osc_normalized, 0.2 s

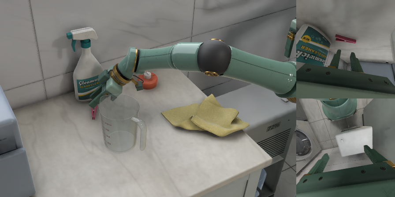R 377 6 936, 0 0 -100, 0 100 0, 110. L 546 734 862, 31 59 -74, -88 47 0, 30. Camera -478 1116 1750, 67 -39 -63, -49 -87 1

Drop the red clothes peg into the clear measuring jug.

[0.000, 0.000, 0.000, 0.000, 0.000, 0.000, -1.00, 0.025, 0.055, -0.036, 0.000, 0.000, 0.000, 0.46]
